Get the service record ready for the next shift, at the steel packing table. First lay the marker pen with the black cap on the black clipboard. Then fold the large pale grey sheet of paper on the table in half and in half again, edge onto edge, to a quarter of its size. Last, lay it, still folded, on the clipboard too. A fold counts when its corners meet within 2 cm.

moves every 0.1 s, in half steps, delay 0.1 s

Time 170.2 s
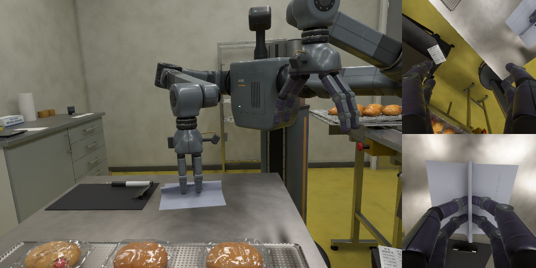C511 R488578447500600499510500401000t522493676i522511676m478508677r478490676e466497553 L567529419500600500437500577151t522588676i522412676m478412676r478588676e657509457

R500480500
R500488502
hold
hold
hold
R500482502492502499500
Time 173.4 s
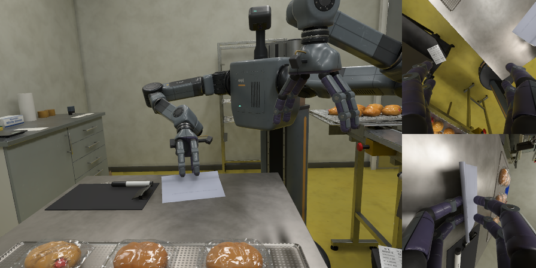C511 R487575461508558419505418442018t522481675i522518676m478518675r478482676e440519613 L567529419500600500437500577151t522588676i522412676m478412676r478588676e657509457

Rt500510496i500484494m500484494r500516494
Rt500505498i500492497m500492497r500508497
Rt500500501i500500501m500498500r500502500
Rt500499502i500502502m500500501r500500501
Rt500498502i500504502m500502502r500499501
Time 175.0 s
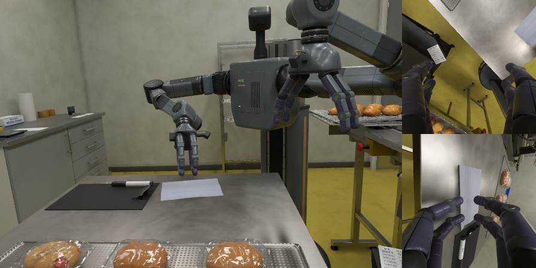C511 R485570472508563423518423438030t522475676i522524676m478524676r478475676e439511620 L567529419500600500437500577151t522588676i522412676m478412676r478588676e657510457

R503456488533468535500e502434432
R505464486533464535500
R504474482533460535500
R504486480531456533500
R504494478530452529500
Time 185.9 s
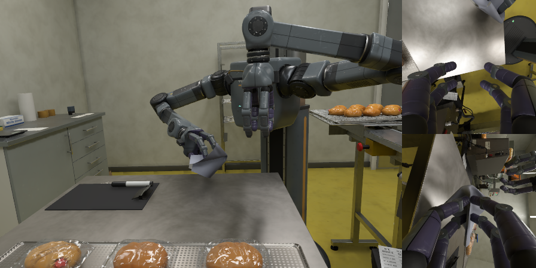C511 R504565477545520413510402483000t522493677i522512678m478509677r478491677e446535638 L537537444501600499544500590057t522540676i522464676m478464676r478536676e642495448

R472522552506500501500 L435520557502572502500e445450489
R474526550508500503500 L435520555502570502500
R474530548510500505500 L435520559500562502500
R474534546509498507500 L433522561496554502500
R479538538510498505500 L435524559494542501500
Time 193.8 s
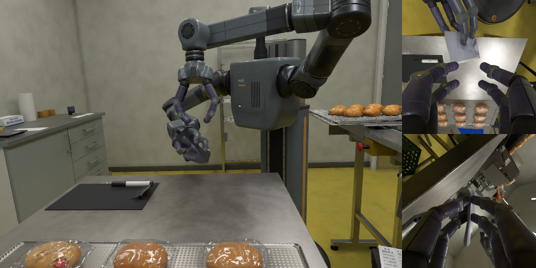C511 R492563491533514407575436517000t522494677i522512678m478509677r478491677e460545660 L495531474498599487599500490044t522532676i522469676m478469676r478531676e600462450

R500498496501504506500e514526501 L494498499
R498498496501504508500 L494498501
R500498498503502508500 L496498504
R500498498503502506500 L496498502502498500500
R500498498501502506500 L496498502
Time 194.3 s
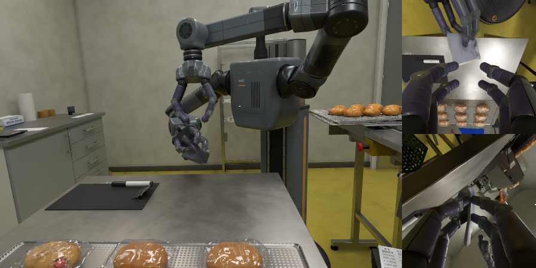C511 R492562490530518406580441514000t522494677i522512678m478509677r478491677e463550660 L494531474498599487599500490044t522532676i522469676m478469676r478531676e598462450

R498496496501502508500 L496498502
R500498498503502508500 L496498502
R500498498501502508500 L496498504
R500498498501504506500 L496498504
R500498496503504510500 L496500502
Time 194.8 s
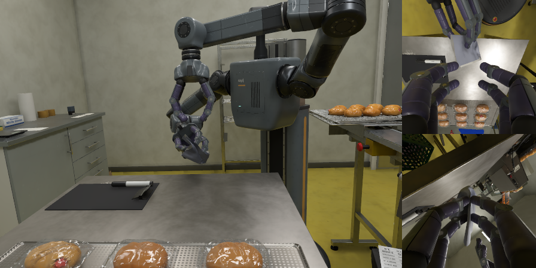C511 R492562489526522406584447511000t522494677i522512678m478509677r478491677e465554659 L492530475498599488600500490044t522532676i522469676m478469676r478531676e597461451

R503494488510508529500 L492510501502500500500
R504492482518514548500 L490518501
R502492482518516552500e485524443 L494524498
R499492484516514548500e465496441 L498522498
R501496486513512539500e475504440 L498514498
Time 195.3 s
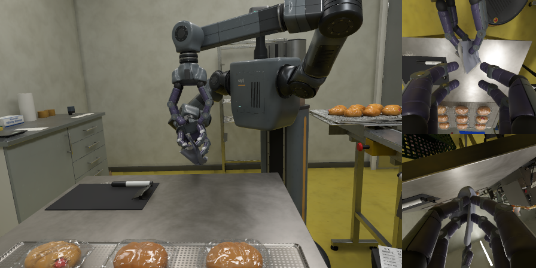C511 R492561486506539408598479497000t522494677i522512678m478509677r478491677e463561647 L491534475499599489600500490044t522532676i522469676m478469676r478531676e595462450

R503498488511510533500e489516443 L500504500
R503498492508506521500
hold
hold
R498500502500500500500
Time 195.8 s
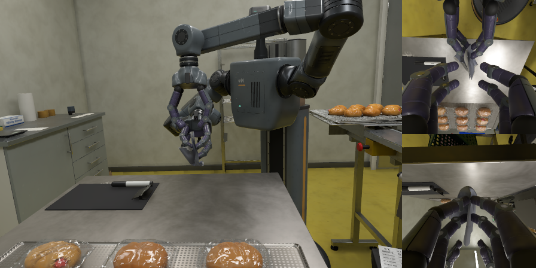C511 R491561484491545411600500490000t522494677i522512678m478509677r478491677e461563638 L491535475498599489600501490044t522532676i522469676m478469676r478531676e595463450

L500500500
hold
L500506500t500496500i500505500m500505500r500495500
L500520502
L502532504502502498500t500490500i500511500m500511500r500489500e495514492
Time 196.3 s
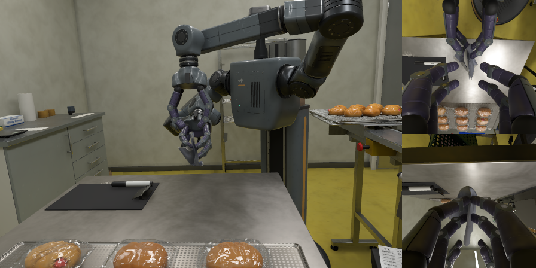C511 R491561484491545411600500490000t522494677i522512678m478509677r478491677e461563639 L491536475498599489600501490043t522531676i522469676m478469676r478531676e595463450

L502536502t500498500i500502500m500503500r500497500
L500536498t500494499i500508498m500508498r500492498
L500534496t500496500i500504500m500505500r500495500
R502500500 L500526498t500496500
Lt500497501i500502501
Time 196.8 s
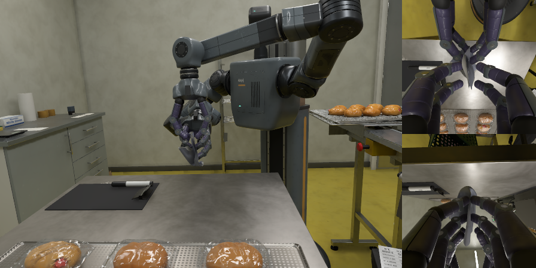C511 R491561484491545411600500490000t522494677i522512678m478509677r478491677e461563639 L491546475499599490599500490022t522521675i522480675m478480675r478520675e593466448

Lt500497499i500505498m500505498r500495498
Lt500499500i500501500m500502500r500498500
Lt500495500i500504500m500504500r500496500
L500500500t500497501i500502501
Lt500496501i500503501m500504501r500496501
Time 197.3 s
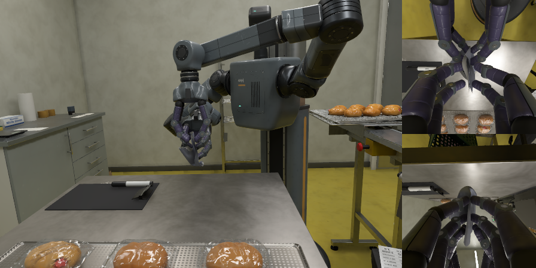C511 R491561484491545411600500490000t522494677i522512678m478509677r478491677e461563639 L491547475499599490599500489015t522517676i522483675m478484676r478516676e594466448

Lt500495500i500504500m500504500r500496500
Lt500495500i500504500m500505500r500495500
Lt500494500i500505500m500506500r500494500
Lt500495500i500505500
Lt500495500i500505500m500505500r500495500
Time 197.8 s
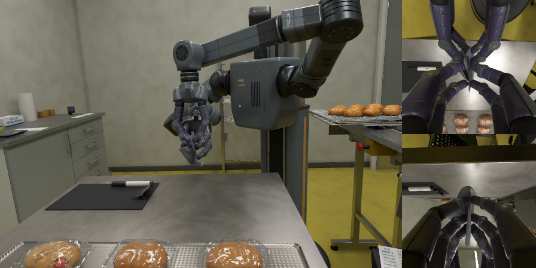C511 R491561484491545411600500490000t522494677i522512678m478509677r478491677e461563639 L491547475499599490599500489003t522510676i522488676m478490676r478510676e594466448

Lt500494500i500505500m500506499r500493499
Lt500494499i500506499m500507499r500492499
Lt500497499i500503499m500504499r500496499
Lt500492496i500511496m500512495r500488495
Lt500487494i500518492m500519491r500481491
Lt500483492i500523489m500524488r500476488
hold
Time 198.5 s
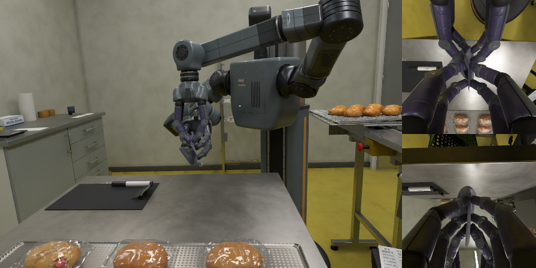C511 R491561484491546411600500490000t522493677i522512678m478509677r478491677e461563639 L491547475499599490599500489000t522507677i522489677m478491678r478509678e594466448

hold
Rt500510495i500483493m500485493r500516493
Rt500504497i500490495m500492495r500508495
Rt500495499i500499498m500501498r500498498
Rt500491499i500504498m500506499r500493499
Rt500491500i500505499r500492500
Rt500494500m500506500r500493500
Rt500499500m500502500r500497500
Rr500500499
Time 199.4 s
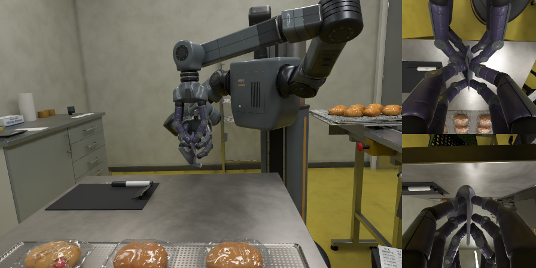C511 R491561484491545411600500490012t522484676i522515676m478515676r478484676e461563639 L491547475499599490599500489000t522507677i522489677m478491678r478509678e594466448

R498502498r500501500
R499504492498502500500
R499504486494502501500
R500504482490500501500
R498504480486500501500
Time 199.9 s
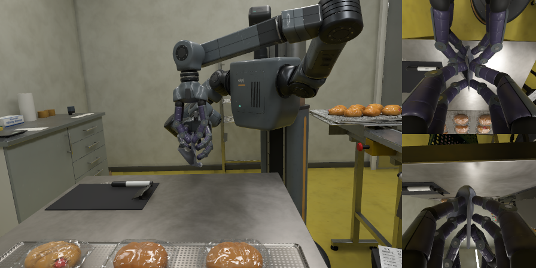C511 R491561481490543410599500490012t522485676i522516676m478516676r478484676e463565637 L491547475499599490599500489000t522507677i522489677m478491678r478509678e594466448

R496506478484500503500
R496508476482500502500
R498510476480500502500
R498512478482500502500
R498510480484500501500
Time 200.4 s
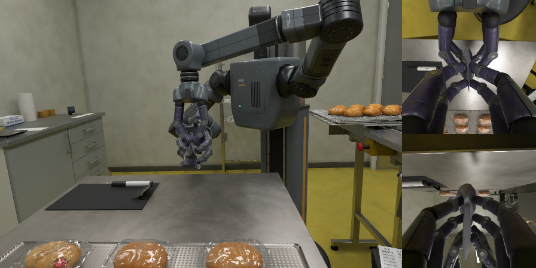C511 R490563475490528404599500490011t522485676i522516676m478516676r478484676e470572638 L491547474499599490599500490000t522507677i522489677m478491678r478509678e593466448

R498506482486500501500
R499504486492500501500t500499500
R501504490496500500500
hold
hold
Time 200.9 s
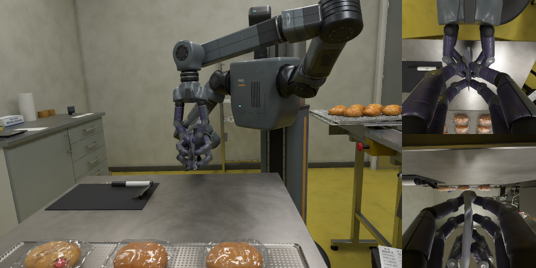C511 R490564471490520402599500490013t522484676i522516676m478516676r478484676e474576637 L491547475499599490599500489000t522507677i522489677m478491678r478509678e593466448

hold
hold
Rt500501500
R498498500
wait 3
R500502500494500501500
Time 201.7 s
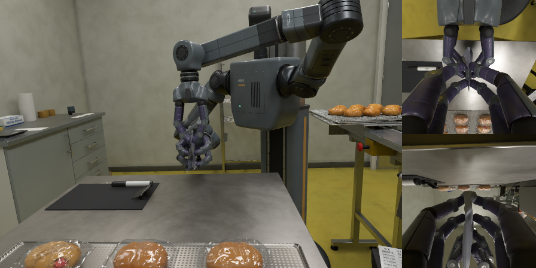C511 R490564471490519402599500490012t522484676i522516676m478516676r478484676e475576637 L491547475499599490599500489000t522507677i522489677m478491678r478509678e594466448

R502506500490500503500
R502510500490500501500
R500510498492500501500
R500506498
R500502500498500500500
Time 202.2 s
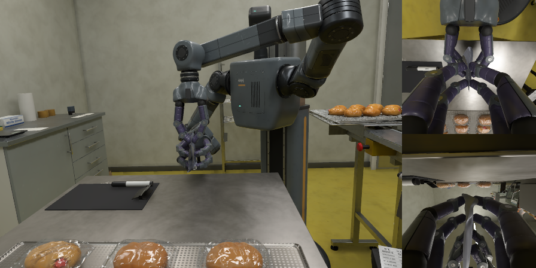C511 R490565471490512401599501490012t522485676i522516676m478516676r478484676e481580639 L491547475499599490599500489000t522507677i522489677m478491678r478509678e594466448

hold
Rt500504500i500496500m500496500r500504500
R500500500t500505500i500495500m500495500r500505500
Rt500505500m500495500r500505500
Rt500505500i500495500m500495500r500505500
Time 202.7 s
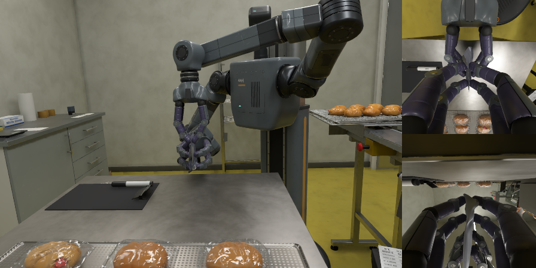C511 R490566471490511401599500490006t522488676i522513676m478512676r478488676e482580639 L491547475499599490599500489000t522507677i522489677m478491678r478509678e594466448

Rt500505500i500495500m500495500r500505500
Rt500506500i500494500m500494500r500505500
Rt500507499i500493499m500494499r500506499
Rt500508499i500492499m500493499r500507499
Rt500507497i500491496m500492497r500508497
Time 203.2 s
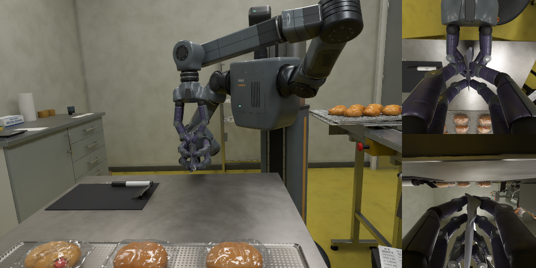C511 R490565471490511401599500490000t522492678i522511678m478509677r478490677e482580639 L491547474499599490599500490000t522507677i522489677m478491678r478509678e594466448

Rt500515493i500479490m500480491r500520491
Rt500523488i500467483m500468483r500531483
Rt500526486i500464480m500465480r500535480
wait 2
Rt500522488i500468483m500469483r500531483
Rt500510494i500482491m500484491r500516491
Rt500495498i500500497m500502497r500498497
Rt500490499i500507499m500508499r500492499
Rt500490499i500509499m500510499r500490499
Rt501491500i500509500
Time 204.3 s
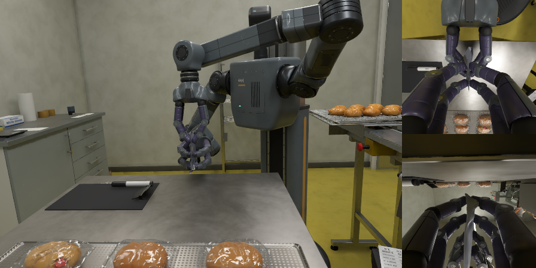C511 R490566470490511401599500490003t522488676i522511675m478511675r478489675e482581639 L491547475499599490599500489000t522507677i522489677m478491678r478509678e594466448

Rt500497500i500503500m500503500r500497500
Rt500501500
R502500504498500500500t500504499i500495499m500496499r500504499
R505502512496500500500t500509497i500487496m500488496r500512496
R506504525490500499500t500513495i500481492m500482493r500518493
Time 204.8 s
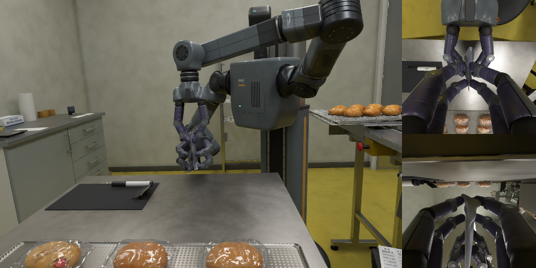C511 R490566471490511401599500490016t522482676i522518676m478518675r478482675e482581640 L491547475499599490599500489000t522507677i522489677m478491678r478509678e594466448

R505506535486498501500t500509497i500487495m500487495r500512495
R505506541482500502500t500503500i500495499m500495499r500504499
R505506541480500502500t500500501i500499500m500498500r500502500e625530543
R505512541482500502500i500500501m500499500r500501500e636526534
R505514535486500501500m500500501e631518521
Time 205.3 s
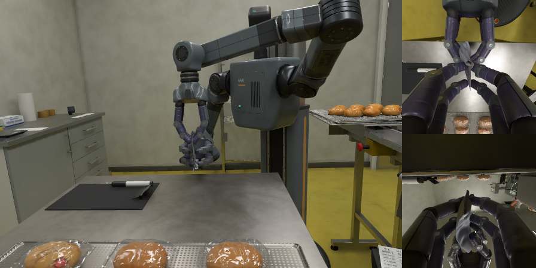C511 R491566479491498400600500491001t522489674i522509674m478509673r478488675e502586650 L491547475499600491599500489000t522507677i522489677m478491678r478509678e594466448

R504512528490502501500t500503500i500496499m500497500r500506498
R501504516t500509496i500485493m500487494r500516493
R499502506t500517492i500475487m500477488r500525488
R498500502498500500500t500518491i500474486m500474486r500527486
hold
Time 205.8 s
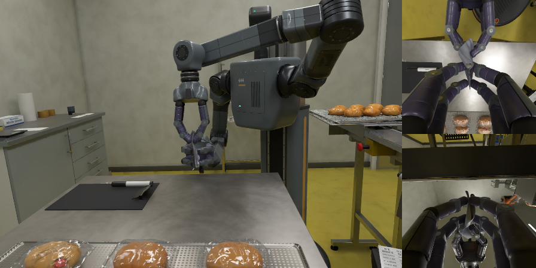C511 R492567485490490401600500490000t522491674i522509674m478510674r478491674e523588653 L491547475499600491599500489000t522507677i522489677m478491678r478509678e594466448

hold
hold
hold
Rm500473486
hold
hold
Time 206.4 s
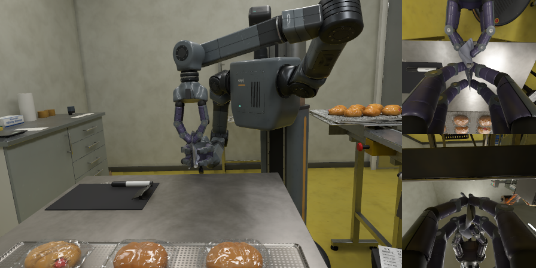C511 R492567485490490401600500490000t522491674i522507673m478509675r478491674e523589653 L491547475499600491599500489000t522507677i522489677m478491678r478509678e594466448

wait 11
Rt501518491
hold
hold
hold
L500500500500500500500
hold
hold
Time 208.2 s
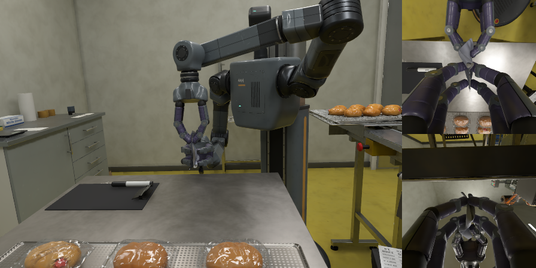C511 R492567485490490401600500490000t522490675i522506673m478509675r478491674e523589653 L491547475499600492599500489000t522507677i522489677m478491678r478509678e594466448

hold
L500500500500500500500
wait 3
Lt500484492i500522490m500523489r500477488
Lt500494495i500512494m500511493r500488492
Lt500511498i500494498m500492497r500507497
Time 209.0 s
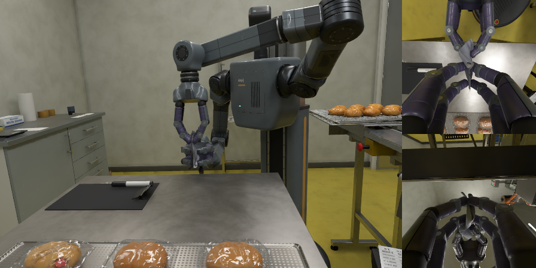C511 R492567485490490401600500490000t522490675i522506673m478509675r478491674e523589653 L491547475499600492599500489000t522508677i522489677m478491677r478510678e594466448

Lt500521499i500482499m500481499r500519498
Lt500522500i500478500m500478500r500522499
Lt500514501i500484501r500517501
Lt500504500m500493500r500507500
Li500499500
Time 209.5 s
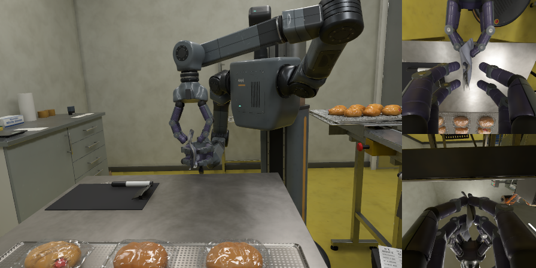C511 R492567485490490401600500490000t522490675i522506673m478509675r478491674e524589653 L491547475499600492599500489041t522530676i522470676m478470676r478530676e594466448

hold
hold
L498496500504498500500
L496494502508498499500t500495499i500506499m500507499r500494499
L496496502520500498500t500497500i500503500m500503500r500497500
L496498504530500497500t500496499i500505499m500506499r500495499
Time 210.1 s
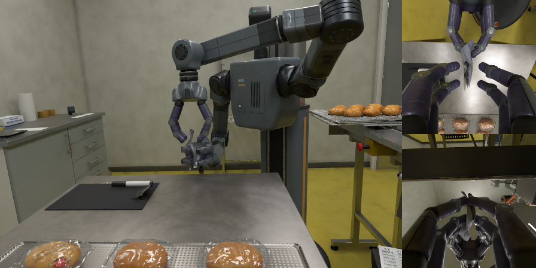C511 R492567485490490401600500490000t522490675i522506673m478509675r478491674e524588653 L490546476500600500600500490034t522526675i522474675m478474676r478527675e594468447

L496500506534500497500t500490497i500514496m500514496r500486496
L496502506530500497500t500496501i500504501m500504501r500496501e501516492
L498502506522500498500t500498501m500501501
L499500506512500499500t500499500i500502500m500502500r500499500
L500500502506500499500t500500501i500499501m500499501r500501501
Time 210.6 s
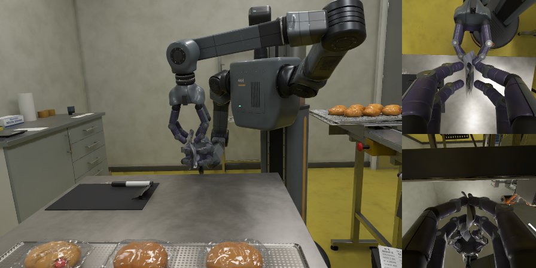C511 R492567485490490401600500490000t522490675i522506673m478509675r478491674e523589653 L489547478502597523600500490023t522521675i522479676m478480675r478521676e594472445

hold
L500500500t500501501
Lt500496500i500503500m500504500r500497500
Lt500494500i500505500m500506500r500495500
Li500505500r500495500
